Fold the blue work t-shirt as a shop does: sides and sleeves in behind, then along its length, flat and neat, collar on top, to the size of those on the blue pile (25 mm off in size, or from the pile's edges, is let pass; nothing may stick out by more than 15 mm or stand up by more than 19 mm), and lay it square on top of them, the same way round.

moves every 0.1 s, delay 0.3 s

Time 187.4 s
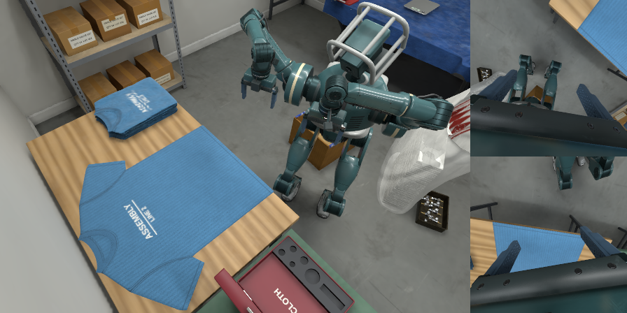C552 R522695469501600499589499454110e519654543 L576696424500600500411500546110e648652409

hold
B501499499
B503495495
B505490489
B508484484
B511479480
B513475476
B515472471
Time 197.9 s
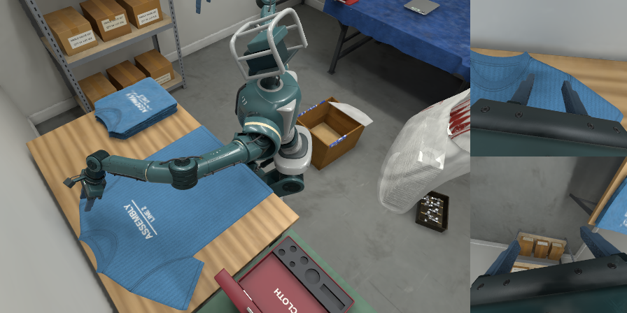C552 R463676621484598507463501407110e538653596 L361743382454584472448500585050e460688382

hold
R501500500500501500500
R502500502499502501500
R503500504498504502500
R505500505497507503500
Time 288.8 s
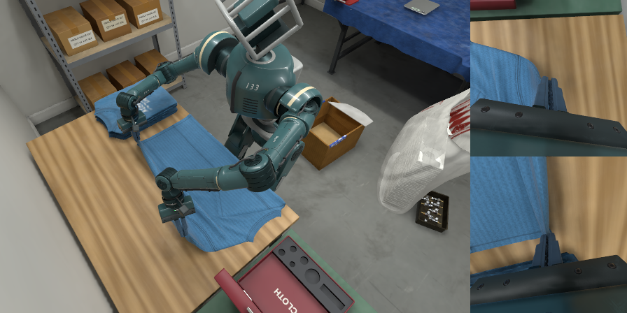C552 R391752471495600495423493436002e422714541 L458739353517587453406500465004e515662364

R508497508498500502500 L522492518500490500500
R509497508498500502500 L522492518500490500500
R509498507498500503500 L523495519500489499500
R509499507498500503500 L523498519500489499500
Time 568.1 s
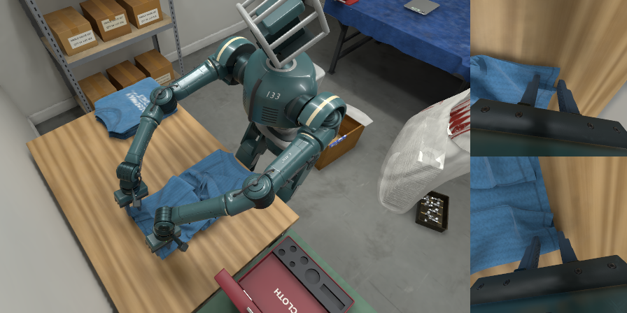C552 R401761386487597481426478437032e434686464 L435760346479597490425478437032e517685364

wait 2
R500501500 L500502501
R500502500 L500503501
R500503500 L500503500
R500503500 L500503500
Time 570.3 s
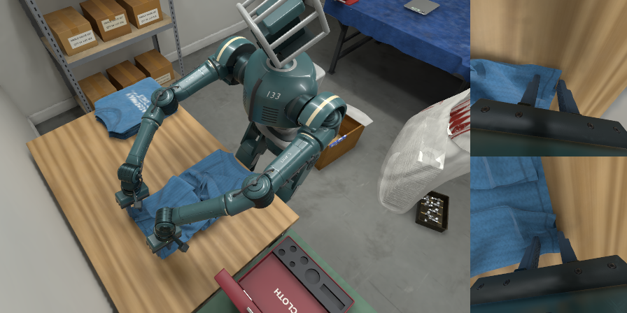C552 R402763386487597482425478437031e435687463 L435762346480597490425478437032e517687364

R508504507505500496500 L507504507503500495500
R507503506505500496500 L507504507504500494500
R507503506504500496500 L507504506504500494500
R507504506504500496500 L507503506504500495500
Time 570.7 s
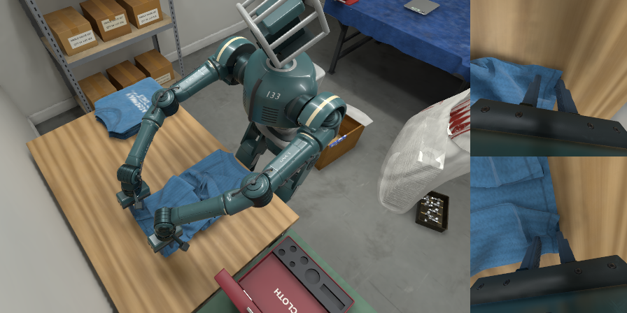C552 R404763388492599488424486436028e436687461 L438762348486599494425486436028e516687366

R507504507505500496500 L507503507503500495500
R508504506505500496500 L507504507503500495500
R508504506505500496500 L507503507503500495500
R506503505504500496500 L506503505503500496500
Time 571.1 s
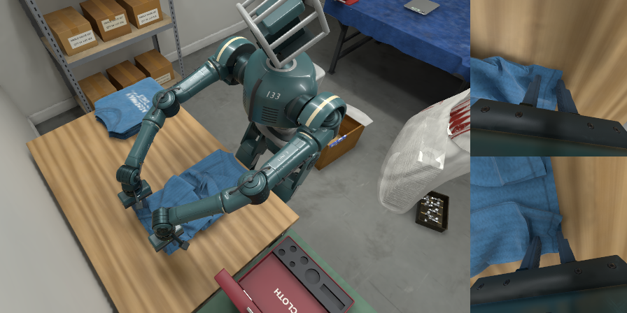C552 R407764390497600494424494436028e437688460 L441763351494600499424495435028e514687368

R504504503
R502504502
hold
hold
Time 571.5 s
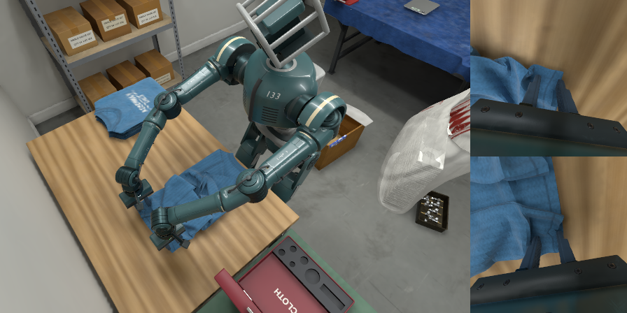C552 R409764392502600500423501436029e438688458 L443763353500600502424502435029e513688370

R502504501501499500497 L501504501500500499497
hold
L501503501
R501504501501500499500 L501503501501500500500
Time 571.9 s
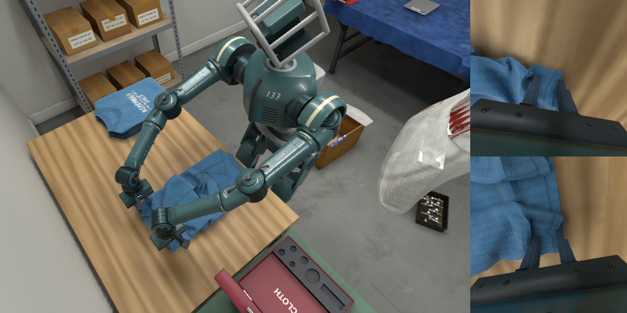C552 R410764392502600500423502436029e438688458 L443763353500600502424502435028e513688370

R501504502501500499497 L501504501501500500497
hold
R501504502501500499497 L501504501501500499497
R501504501
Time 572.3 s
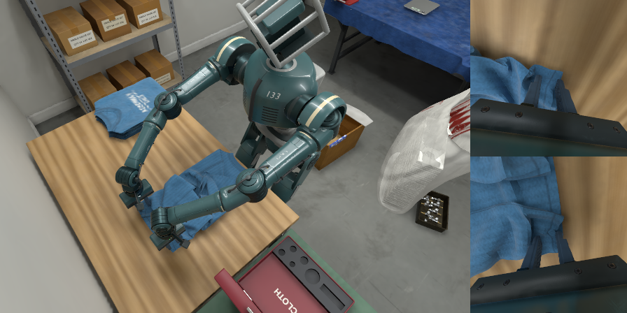C552 R410764392502600500424501436023e438688458 L443763353500600502424502435023e513688370

R501504501501500500497 L501504501500500499497
hold
R501504501501500499497 L501503501501500500497
hold
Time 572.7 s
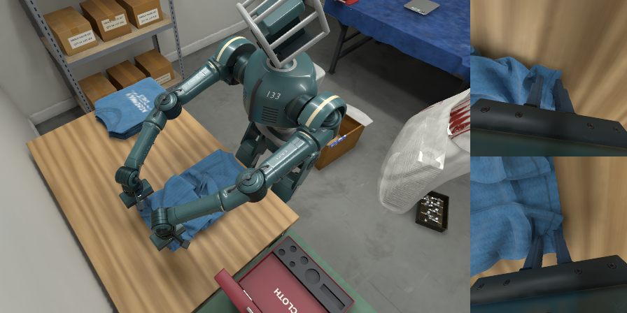C552 R410764392502600500423502436018e438688458 L443763353500600503424502435018e512688370

R501504501501500499497 L501504501501500499497
L501504501500500499500
R501504501500499500493 L501504501500500499493
R501504501500499500493 L501504501500500500493
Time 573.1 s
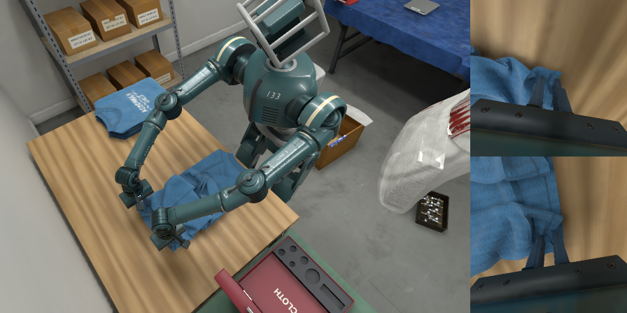C552 R410764392503600500423502436013e439688458 L443763353500600503424502435013e513688370

R501504502
R501504501501500499495 L500503500501500500495
hold
R501504501501500500500 L500504500
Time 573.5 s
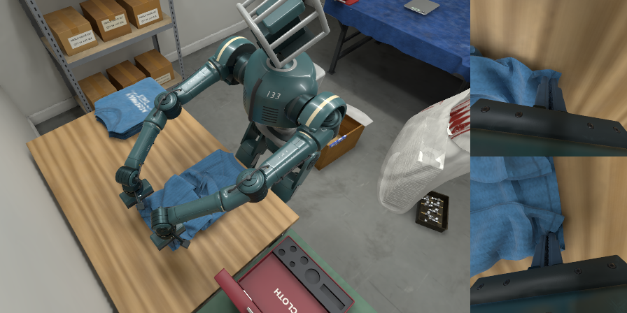C552 R410764392502600500424501435003e438688458 L443763353500600502424502435003e513688370

hold
hold
hold
R500505501
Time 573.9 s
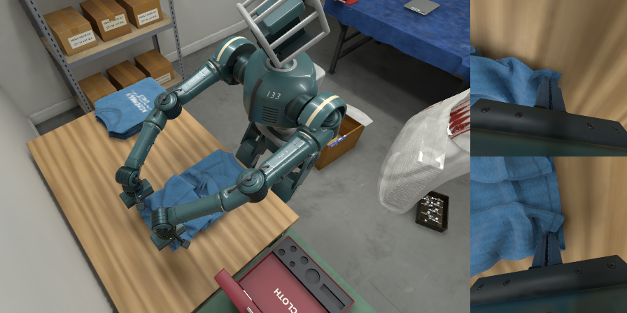C552 R410764392502600500424502436002e438688458 L443763353501600503424502435002e513688370

L500503500
R501504501
L500504500
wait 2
R500499501500500500500 L499499500500500501500
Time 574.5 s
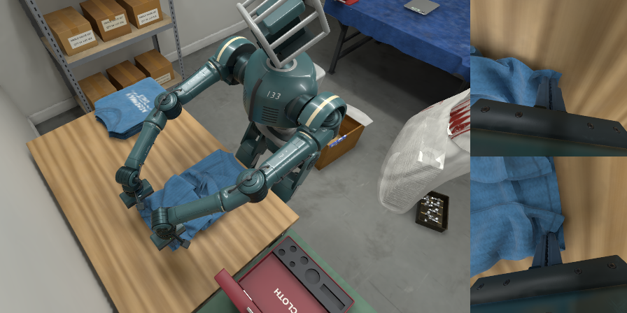C552 R410764392502600500424502436002e438688458 L444763353501600503424502435002e513688370

R500494501499500500500 L499494500499500502500
R500490501498500500500 L498489499499500503500
R500487500497500501500 L499486499499500503500
R500485500497500502500 L499485500499501502500
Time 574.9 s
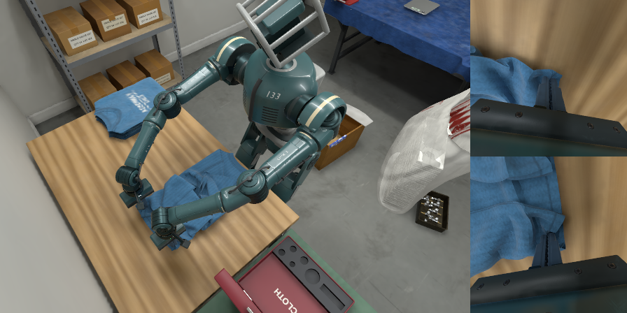C552 R410763393502600500424501436002e438688459 L443763353500600503424501435002e513688369

R499485500498500502500 L499485499498500502500
R499484500498500502500 L499484499498500503500
R500485499498500502500 L499485499498500503500
R499491499 L499490499
